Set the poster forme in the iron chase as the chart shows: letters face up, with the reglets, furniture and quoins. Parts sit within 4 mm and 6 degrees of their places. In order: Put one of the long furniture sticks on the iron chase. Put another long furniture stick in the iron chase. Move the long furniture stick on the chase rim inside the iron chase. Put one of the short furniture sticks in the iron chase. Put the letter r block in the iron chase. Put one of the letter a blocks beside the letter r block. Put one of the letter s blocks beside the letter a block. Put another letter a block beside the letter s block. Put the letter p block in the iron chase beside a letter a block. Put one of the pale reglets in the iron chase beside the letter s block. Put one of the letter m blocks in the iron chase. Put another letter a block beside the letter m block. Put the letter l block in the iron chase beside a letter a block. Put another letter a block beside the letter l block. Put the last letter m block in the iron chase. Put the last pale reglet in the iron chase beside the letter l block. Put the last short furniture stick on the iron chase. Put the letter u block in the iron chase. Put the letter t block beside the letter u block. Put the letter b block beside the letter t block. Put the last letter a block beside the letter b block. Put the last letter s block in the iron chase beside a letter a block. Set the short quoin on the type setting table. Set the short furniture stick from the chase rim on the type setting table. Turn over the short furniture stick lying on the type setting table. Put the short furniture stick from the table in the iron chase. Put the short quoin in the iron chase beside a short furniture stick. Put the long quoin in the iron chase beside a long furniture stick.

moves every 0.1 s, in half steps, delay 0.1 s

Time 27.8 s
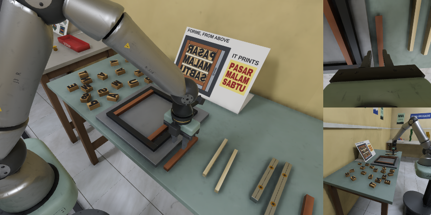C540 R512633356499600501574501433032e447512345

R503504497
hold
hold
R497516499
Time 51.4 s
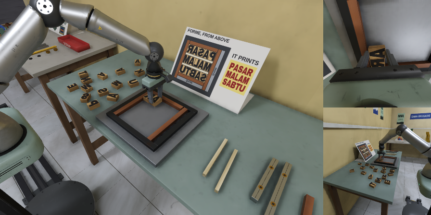C540 R488634424500600501432501426049e408535413

R501500502500500500504
R500500500
hold
R500496500
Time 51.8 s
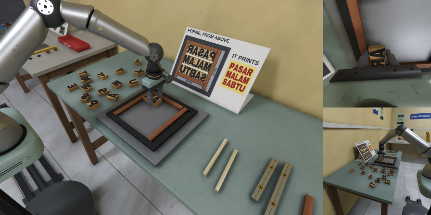C540 R488635424500600501432501426053e408535414

R500480500
R496464502
R472470505500494500500
R444486510500486500500
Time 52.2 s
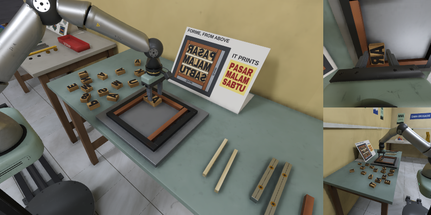C540 R487629425500600501433501426053e407533413

R417494514500482500500
R404498513500480500509
R398500514500478500500
R397500516500478500500e433456495
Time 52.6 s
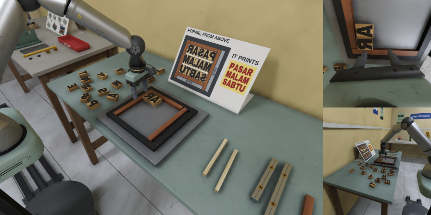C540 R468628427501600501444501417062e395523412

R397500518498478501500
R397498518498478501500
R401498517500478500500
R402500519500478500500
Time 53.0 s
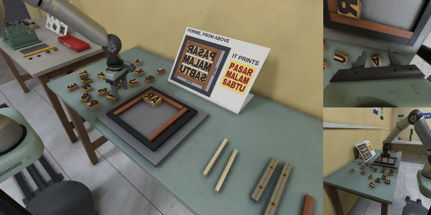C540 R445628431501600501459501409062e380513409

R398502520498478501500
R395500517498478501500
R395498517501478502500
R399500517501478502500
